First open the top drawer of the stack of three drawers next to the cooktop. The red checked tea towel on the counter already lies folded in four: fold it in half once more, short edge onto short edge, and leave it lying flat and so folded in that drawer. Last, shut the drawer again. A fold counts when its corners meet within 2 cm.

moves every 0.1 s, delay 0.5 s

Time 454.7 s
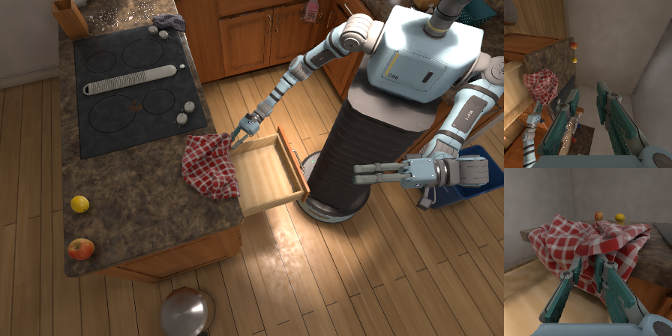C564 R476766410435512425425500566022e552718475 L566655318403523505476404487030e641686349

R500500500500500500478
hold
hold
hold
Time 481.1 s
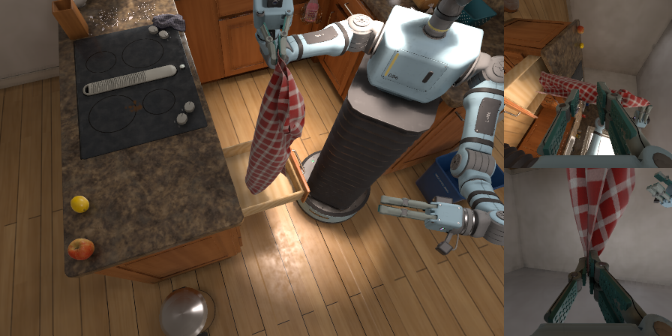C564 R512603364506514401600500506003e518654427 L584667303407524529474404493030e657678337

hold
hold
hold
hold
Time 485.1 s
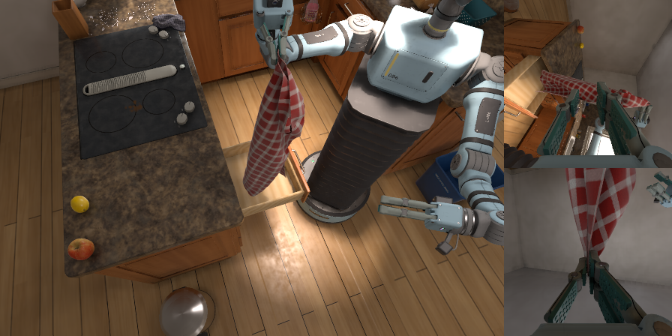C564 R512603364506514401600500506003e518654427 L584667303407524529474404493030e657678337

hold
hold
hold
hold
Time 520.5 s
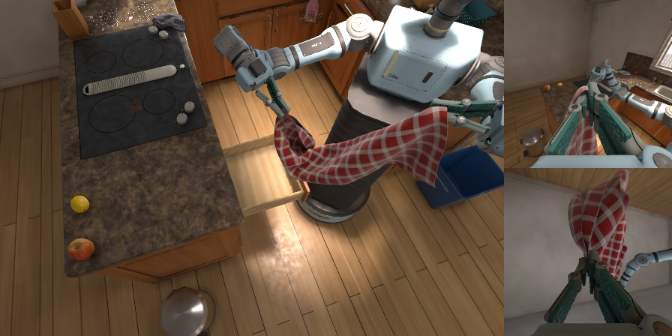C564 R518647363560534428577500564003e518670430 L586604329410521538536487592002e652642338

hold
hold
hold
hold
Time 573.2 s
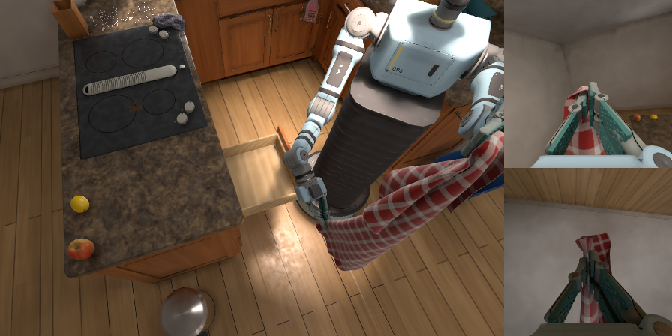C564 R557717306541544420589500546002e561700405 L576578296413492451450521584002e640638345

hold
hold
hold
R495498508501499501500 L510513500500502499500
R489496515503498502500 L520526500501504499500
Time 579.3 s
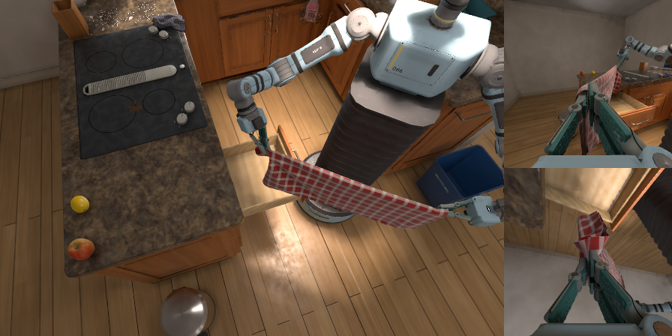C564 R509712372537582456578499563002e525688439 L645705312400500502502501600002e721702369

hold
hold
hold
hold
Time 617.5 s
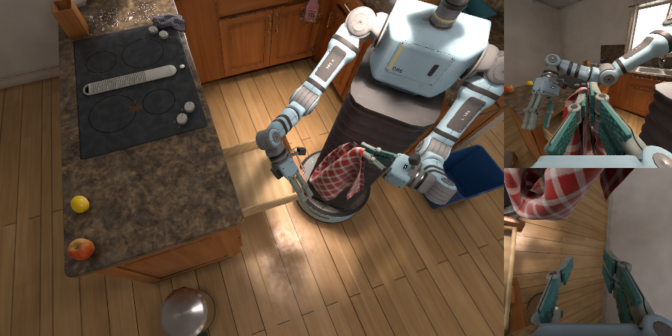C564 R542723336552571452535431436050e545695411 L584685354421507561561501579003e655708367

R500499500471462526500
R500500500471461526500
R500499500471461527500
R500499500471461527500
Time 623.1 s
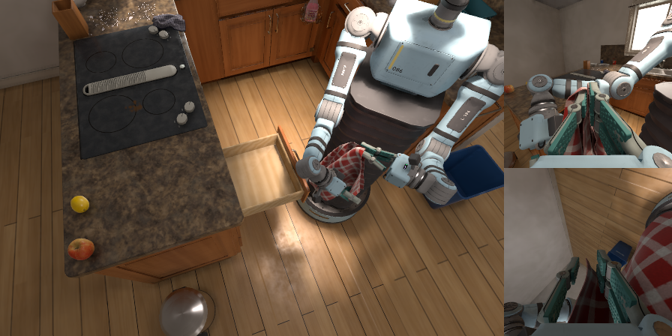C564 R586728332576562480471560575020e567697399 L584685354421507561561501579003e655708367

hold
hold
hold
R491493500499501499500 L504499500
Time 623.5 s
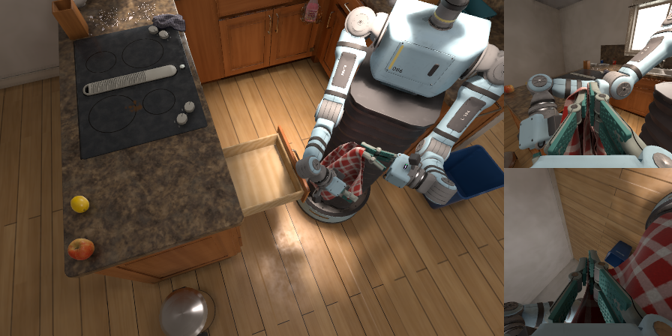C564 R586728332576562480471560575002e567697399 L584685354421507561561501579003e655708367

R482486500499502499500 L507499499
R476482500500503498500 L506500498500498500500
R475481500500503498500 L503500496500496500500
R475481500499502498500 L502500494500494501500
R475481501499502498500 L502500492501493501500
R476481504499504497500 L502500490501493500500
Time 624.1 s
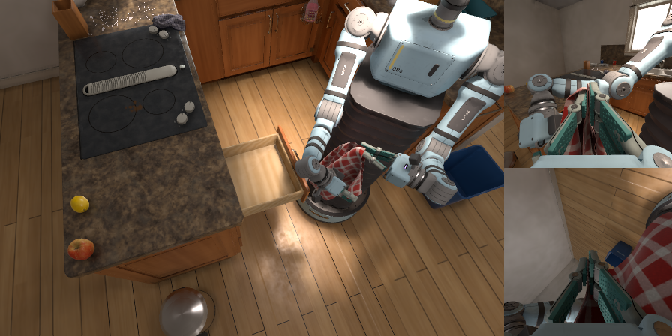C564 R585727332576561479472560574002e566697399 L585684354421507560561501579003e656708367

R477480507499506497500 L501500489500494500500
R479482511499507497500 L500500490500494500500
R480483514498508496500 L499499490500493500500
R482484516498508495500 L499499490500493500500
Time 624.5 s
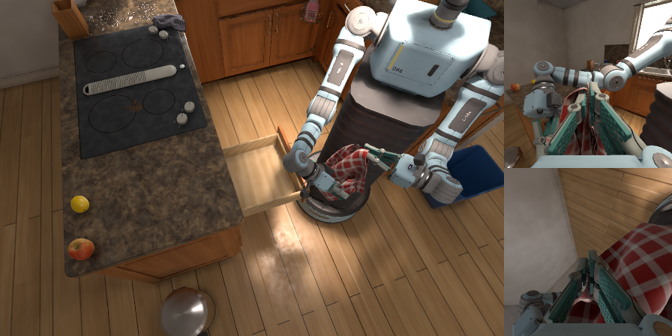C564 R575719332577559476476562575002e558693399 L587684352417507556556501583003e659710367

R482484517498508495500 L499500490500493501500
R482484517498508495500 L499500490500494501500
R481483516498508496500 L499500490500494500500
R485484516498509496500 L498499490500494500500
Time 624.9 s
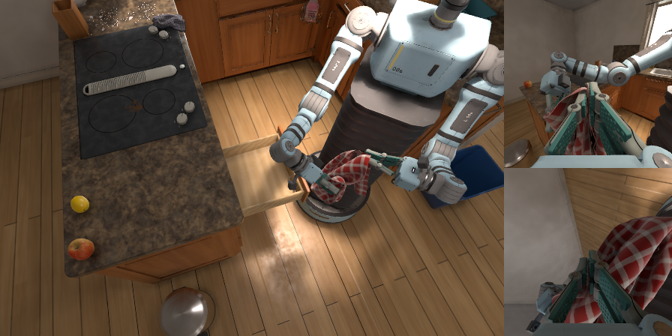C564 R564711335576556469484563576002e551692403 L587684347413507548548500588003e662711367

R489486517498511496500 L498499489500493500500
R496489516498513496500 L499500490500493500500
R502490516498515496500 L499500490500493500500
R507492515498517497500 L499499490500494500500
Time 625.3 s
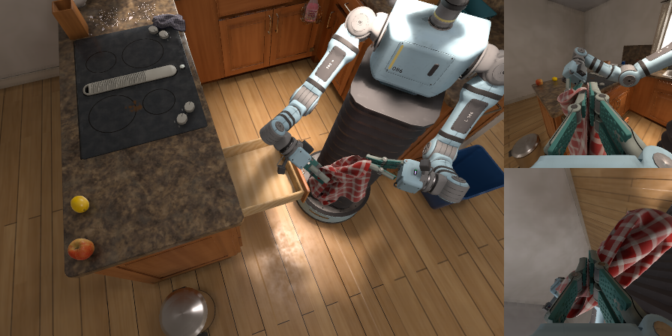C564 R556704341574551457498566575002e545696413 L587684343409507540540500592003e663711367

R509493515498517497500 L499499490500494500500
R508493513498514497500 L499500491500494500500
R506494511498511497500 L499500493500495500500
R504497507 L499500496
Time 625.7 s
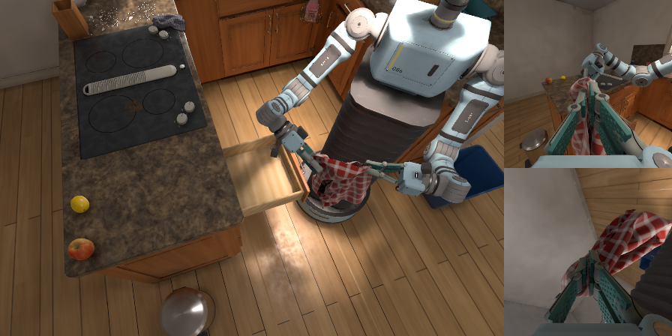C564 R551698348568547443513568572002e539700426 L586684338405507532532500595003e664711367

R502499503499502499500
hold
hold
hold
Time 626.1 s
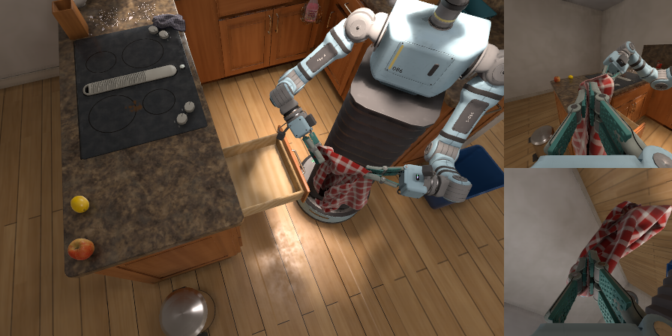C564 R553694354553544427532569565002e537704443 L586684334403507524524500597003e665712367

R501500500
hold
hold
hold
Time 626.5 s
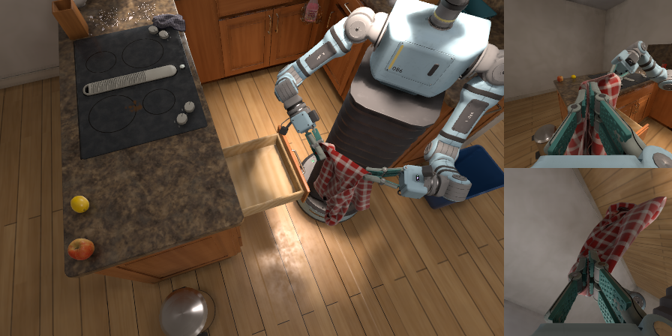C564 R554693356549542424536569562002e537704448 L585684333403507522522500598003e665712367

hold
hold
hold
hold
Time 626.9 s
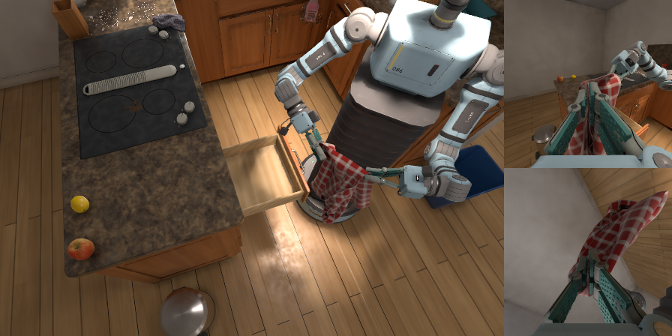C564 R554694356549542424536569562002e537704448 L585684333403507522522500598003e665712367

hold
hold
hold
hold
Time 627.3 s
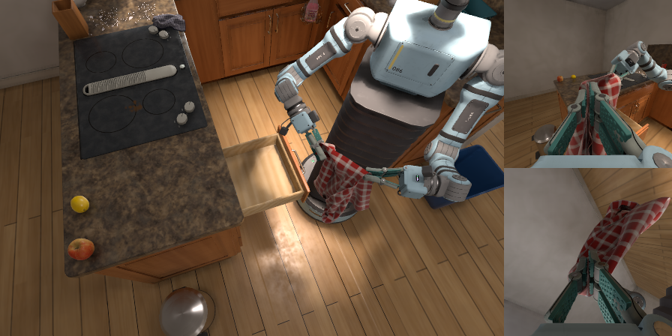C564 R554694356549542424536569562002e537704448 L585684333403507522522500598003e665712367

hold
hold
hold
hold
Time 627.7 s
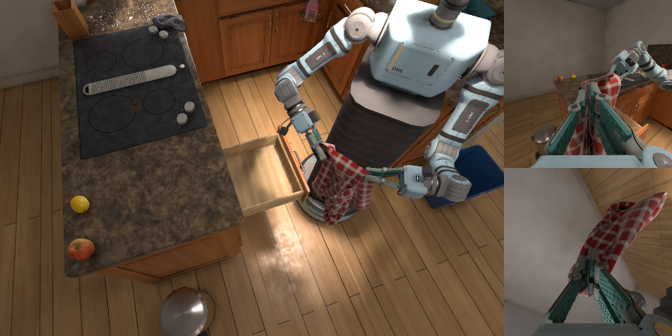C564 R554694356549542424536569562002e537704448 L585684333403507522522500598003e665712367

hold
hold
hold
hold
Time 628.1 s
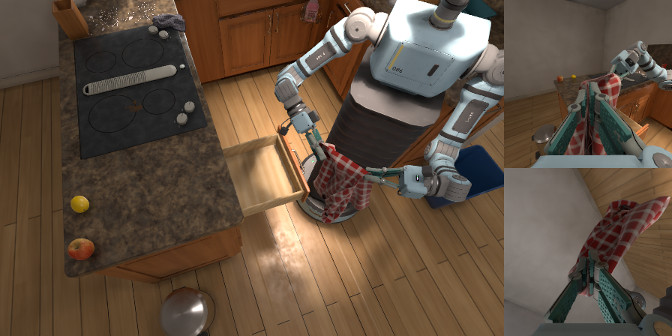C564 R554694356549542424536569562002e537704448 L585684333403507522522500598003e665712367

hold
hold
hold
hold
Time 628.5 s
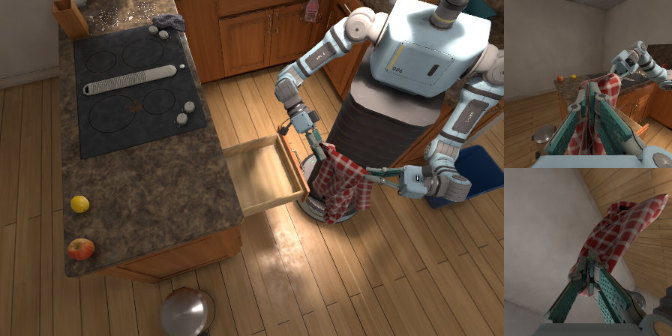C564 R554694356549542424536569562002e537704448 L585684333403507522522500598003e665712367

hold
hold
hold
hold
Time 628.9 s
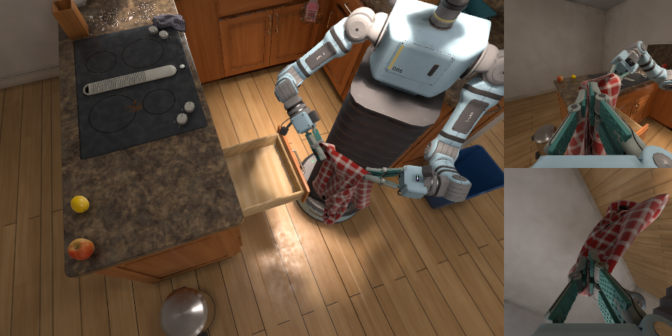C564 R554694356549542424536569562002e537704448 L585684333403507522522500598003e665712367

hold
hold
hold
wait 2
R507505496501503500500 L498500497500497500500
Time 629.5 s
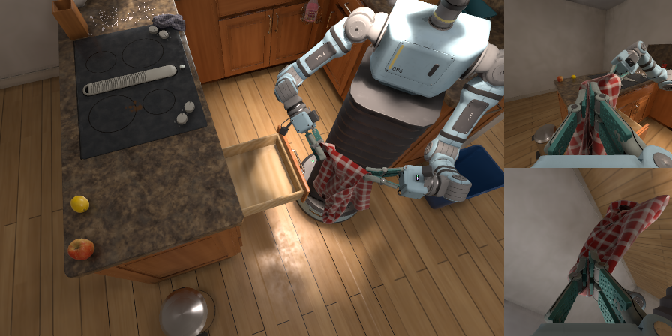C564 R554694356549542424536569562002e537704448 L585684333403507522522500598003e665712367

R513509493502506501500 L497500493500495500500
R516511491502507501500 L496500490500493501500
R516511491502506501500 L496500489500493501500
R516512491502507501500 L495501488499492500500
R514512491502507501500 L494501489499492500500
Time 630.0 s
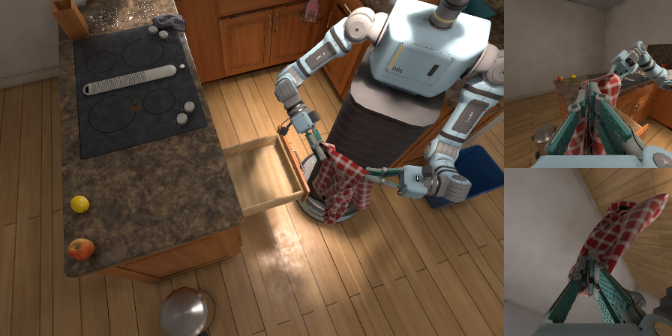C564 R554694356549543424536569562002e537704448 L585684333403507522522500598003e665712367

R514513492502507501500 L493501490500492500500
R515514492502506501500 L493501490500491500500
R514514491503506501500 L495501490500491500500
R514515491503505501500 L495502490500492500500
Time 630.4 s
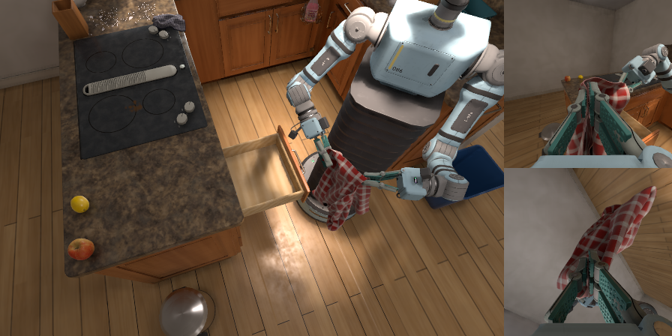C564 R561699352541545421542568560002e547711443 L583684329401507513513500599003e664712368

R514515491503505501500 L495503490500492500500
R514515491503506501500 L495504491500492500500
R514514491503506501500 L496503494500493500500
R513512491503505501500 L497502496500495500500
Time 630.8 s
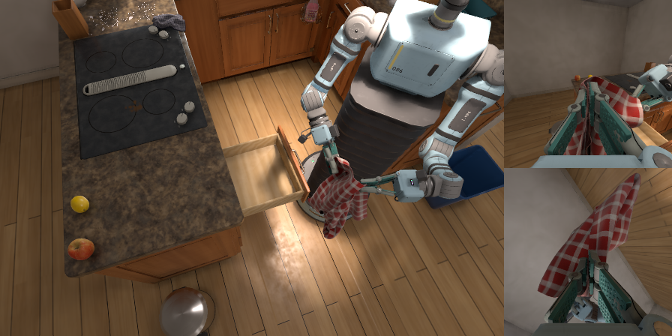C564 R567705348533548418546567558002e562718437 L580685324400507501501501600003e661712370

R508507495 L499501498500497500500
hold
hold
hold
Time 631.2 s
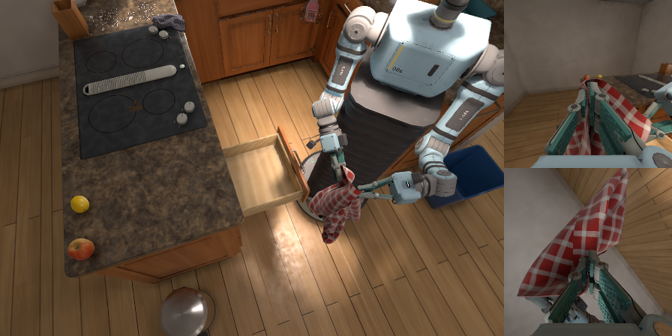C564 R573711344525551418550565557002e579721432 L578687320401507490490501600003e659713372

hold
R500500500
hold
hold
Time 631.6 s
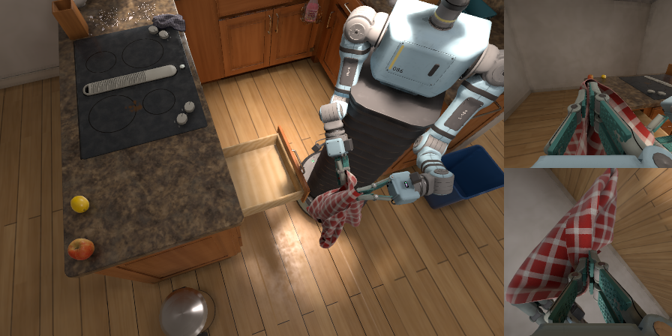C564 R576714342522553418551565556002e589720429 L578687319401507487487501599003e658713374

hold
hold
hold
hold
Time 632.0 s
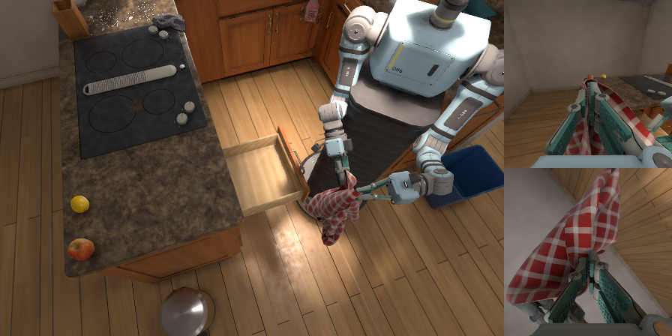C564 R576714342522553418552565556002e589720429 L577687319401507487487501599003e658713374

hold
hold
hold
hold
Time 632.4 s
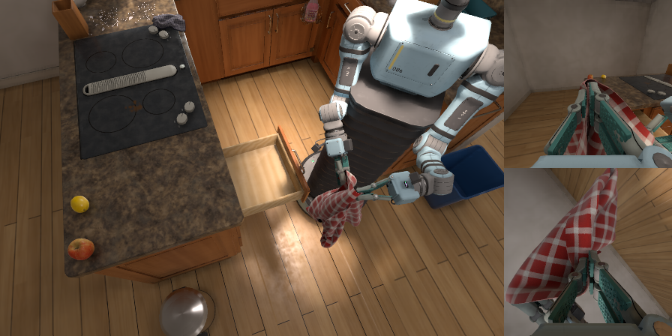C564 R576714342522553418551565556002e589720429 L578687319401507487487501599003e658713374

hold
hold
hold
hold
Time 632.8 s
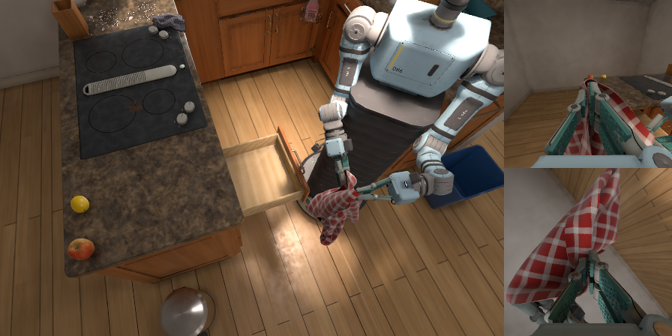C564 R576714342522553418551565556002e589720429 L578687319401507487487501599003e658713374

hold
hold
hold
hold
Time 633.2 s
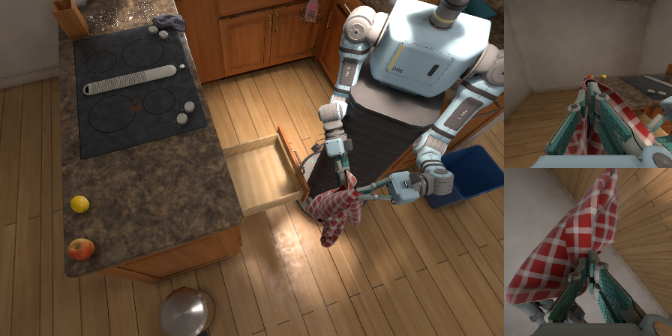C564 R576714342522553418551565556002e589720429 L578687319401507487487501599003e658713374

hold
hold
hold
hold
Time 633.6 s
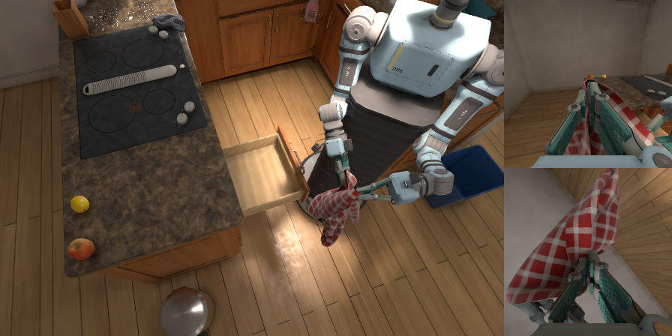C564 R576714342522553418551565556002e589720429 L578687319401507487487501599003e658713374

hold
hold
hold
hold
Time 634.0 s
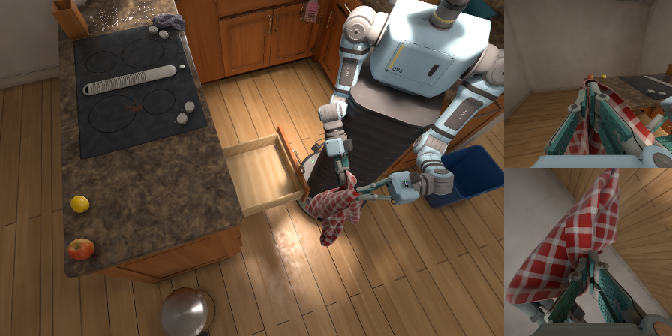C564 R576714342522553418551565556002e589720429 L578687319401507487487501599003e658713374

hold
hold
hold
hold
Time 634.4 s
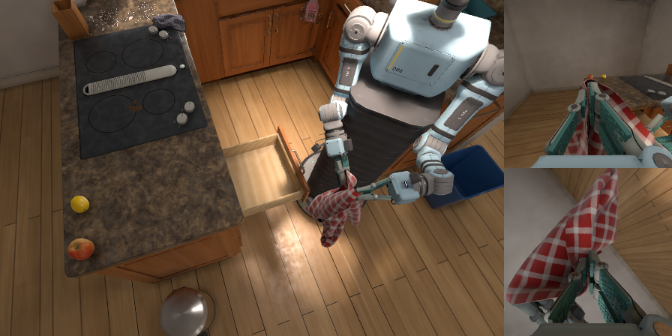C564 R576714342522553418551565556002e589720429 L578687319401507487487501599003e658713374

hold
hold
hold
hold
hold
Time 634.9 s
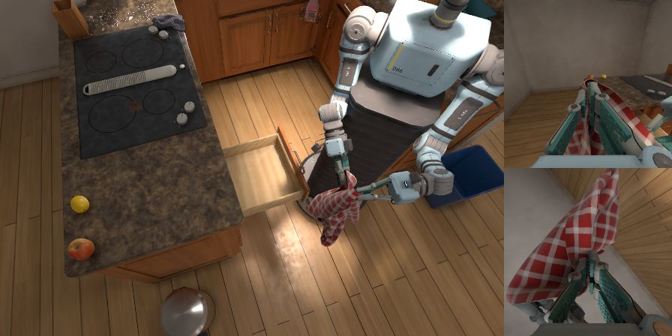C564 R576714342522553418551565556002e589720429 L578687319401507487487501599003e658713374

hold
hold
hold
hold
hold
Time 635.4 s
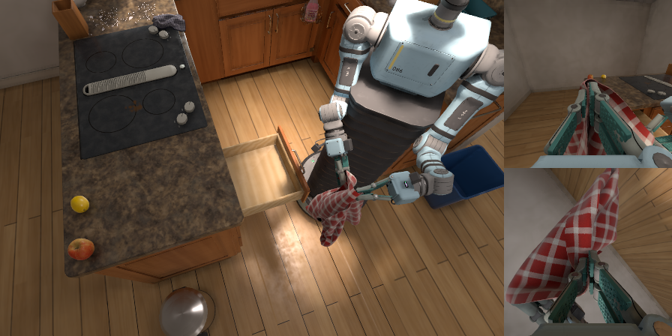C564 R576714342522553418551565556002e589720429 L578687319401507487487501599003e658713374

hold
hold
R500500500500500500538
hold
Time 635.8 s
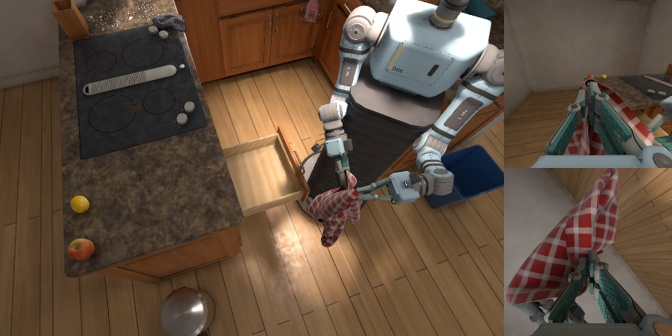C564 R576714342522553418551565556002e589720429 L578687319401507487487501599003e658713374

hold
hold
hold
hold
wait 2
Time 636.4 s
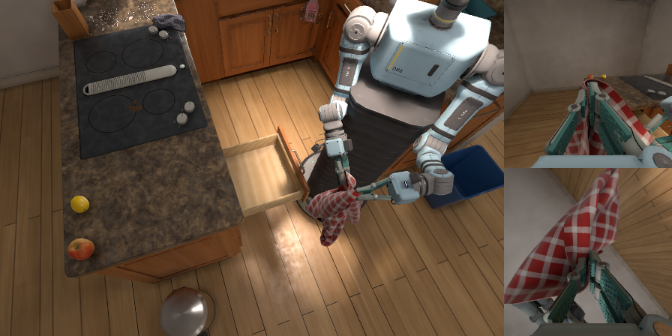C564 R576714342522553419551565556010e589720429 L578687319401507487487501599003e658713374

hold
R496502508498499500500
R492505515497497499500
R489506518496496498500
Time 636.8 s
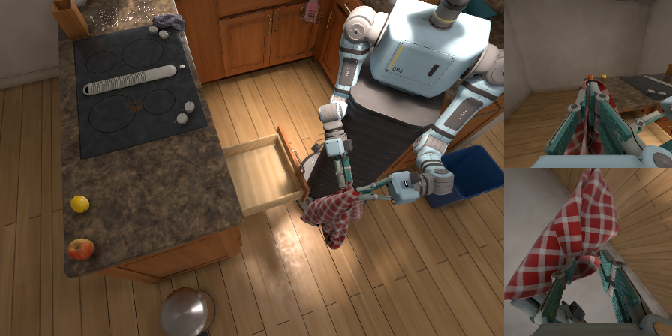C564 R576714342522553418551565556040e589720429 L578687319401507487487501599003e658713374

R488506517496496498500
R487507515497497496500
R485508513498498493500
R481510511498500489500
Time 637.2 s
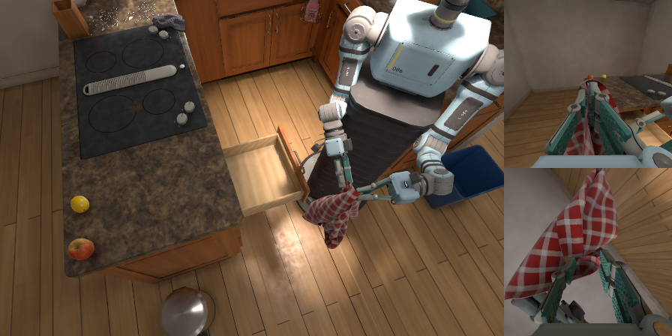C564 R575714343523553418551565556040e587721431 L578687319401507487487501599003e658713374

R477511511499501485500
R474513511500501483500
R472514511500501482500
R472513510499502482500
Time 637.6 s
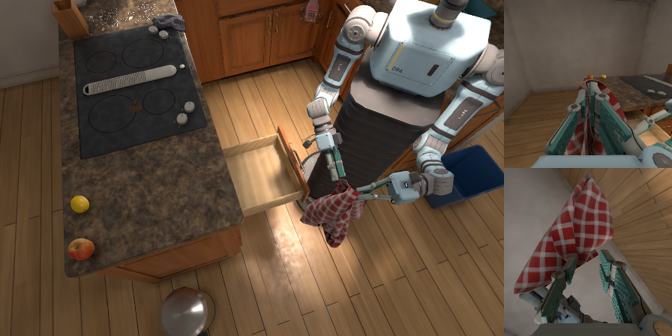C564 R570717350529548417551566555040e574722444 L577687319401507487487501599003e658713374

R474512510499502483500
R477510508500502485500
R482508506500502488500
R490504503
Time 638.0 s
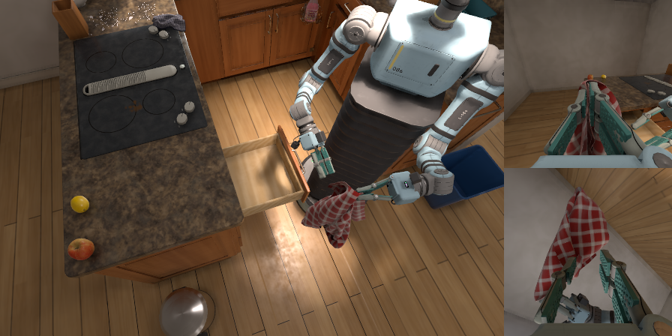C564 R561722354538540416563555555040e559718456 L578687319401507487487501599003e658713374

R497501501500501498500 L500500500
R501500500
hold
hold
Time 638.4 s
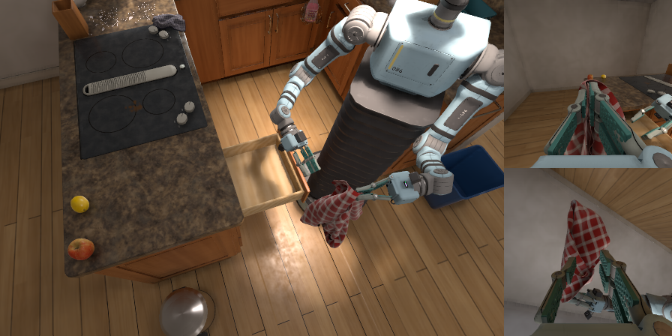C564 R549727359545528415576537553040e550713462 L577687319401507487487501599003e658713374

hold
hold
hold
hold
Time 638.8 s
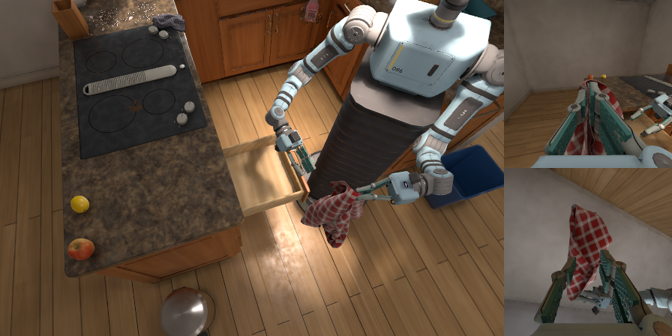C564 R547728359546526415579533552040e549713462 L577687319401507487487501599003e657713374

hold
hold
hold
hold
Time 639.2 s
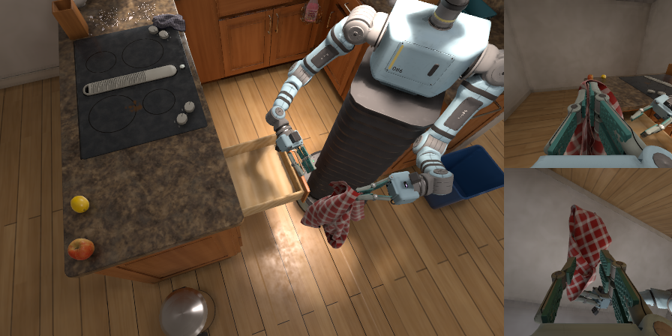C564 R547728359545526415579533552040e549713462 L577687319401507487487501599003e657713374

hold
hold
hold
hold
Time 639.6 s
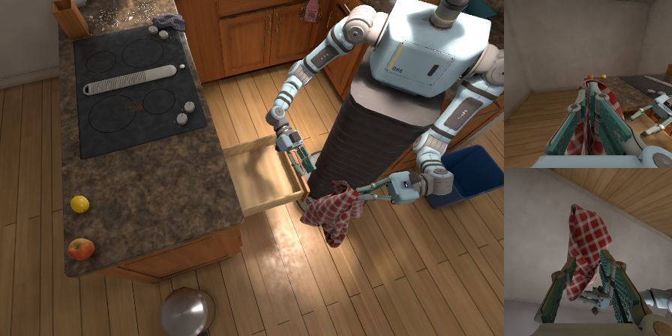C564 R547728359545526415579533552040e549713462 L577687319401507487487501599003e657713374

hold
hold
hold
hold
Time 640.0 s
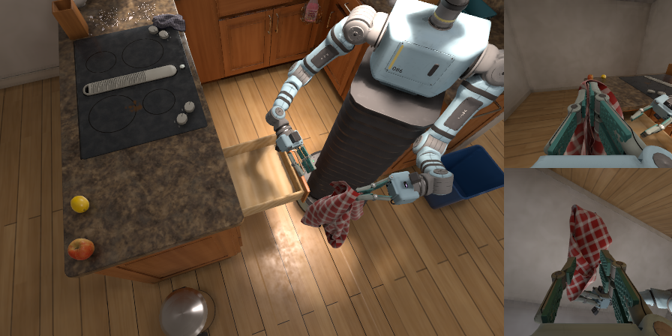C564 R547728359545526415579533552040e549713462 L577687319401507487487501599003e657713374

hold
hold
hold
hold
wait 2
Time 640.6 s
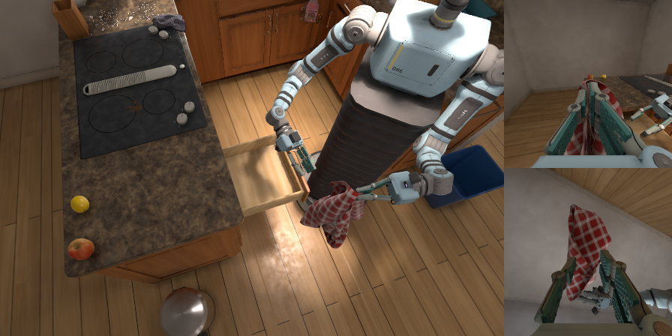C564 R547728359545526415579533552040e549713462 L577687319401507487487501599003e657713374

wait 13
R498499502497499497540 L501485502500503502500
R496499505494499493540 L503471504500505504500
R495499506491499490540 L504465505500506505500
R494498507490499489533 L504464506500507506500
R493498507489499488500 L504463506500508507500
R494498508489498488500 L503462505500508507500
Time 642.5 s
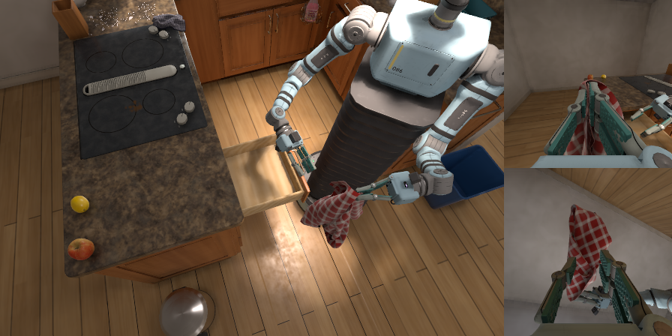C564 R547728359546525415579533552040e549713462 L577687319401507487487501599003e657713374

R495498507489498488500 L503462505500507507500
R496498506489499488500 L503463505500507507500
R498498504489499488500 L503463506500507507500
R501497502490498488500 L503464506500507506500
